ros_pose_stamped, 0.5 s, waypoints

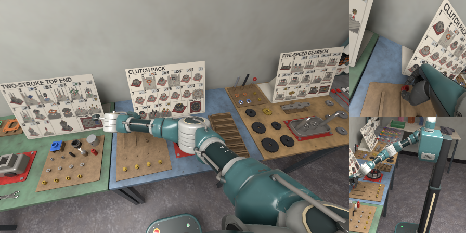R 598 125 856, 1 0 -100, 91 -42 1, 6, tips 15 30 124, 16 58 125, 6 44 71, -10 41 62, -21 39 56. Base. Head -11 53. Camera 127 -14 1525, 59 -12 -80, -19 -98 0
pose: {position: {x: 0.5976, y: 0.1255, z: 0.8558}, orientation: {x: 0.842, y: 0.539, z: 0.004, w: 0.005}}
gripper: {position: 0.0060}
thumb: {thumb_x: 0.0148, thumb_y: 0.0300, thumb_z: 0.1240}
index: {index_x: 0.0158, index_y: 0.0581, index_z: 0.1250}
middle: {middle_x: 0.0065, middle_y: 0.0439, middle_z: 0.0712}
ring: {ring_x: -0.0100, ring_y: 0.0406, ring_z: 0.0625}
little: {little_x: -0.0212, little_y: 0.0389, little_z: 0.0564}
base: {forward: 0.0000, left: 0.0000, turn_left: 0.000}
head: {pan: -0.192, tilt: 0.924}

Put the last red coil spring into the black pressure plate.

pose: {position: {x: 0.5557, y: 0.0275, z: 0.9115}, orientation: {x: 0.873, y: 0.488, z: 0.005, w: 0.002}}
gripper: {position: 0.0000}
thumb: {thumb_x: 0.0153, thumb_y: 0.0340, thumb_z: 0.1231}
index: {index_x: 0.0162, index_y: 0.0543, index_z: 0.1239}
middle: {middle_x: 0.0065, middle_y: 0.0439, middle_z: 0.0688}
ring: {ring_x: -0.0100, ring_y: 0.0416, ring_z: 0.0605}
little: {little_x: -0.0211, little_y: 0.0399, little_z: 0.0551}
base: {forward: 0.0001, left: 0.0000, turn_left: 0.000}
